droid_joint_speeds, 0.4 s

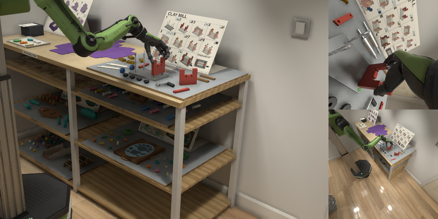R joints 15 32 91 -71 -3, 544 -470 113, -7 -54 -84, 99 -12 0, 76, tips 15 2 125, 21 97 125, 4 88 125, -12 89 122. Torso joints 818. Base. Camera -1046 -1622 652, 76 53 -38, 58 -81 3

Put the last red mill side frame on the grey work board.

[0.18, 0.09, 0.34, -0.48, -0.18, 0.34, -0.002, -0.033, -0.002, 0.002, 0.019, -0.001, 0.000, 0.011, 0.000, 0.000, 0.000, 0.000, 0.000, 0.000, 0.000, 0.000]
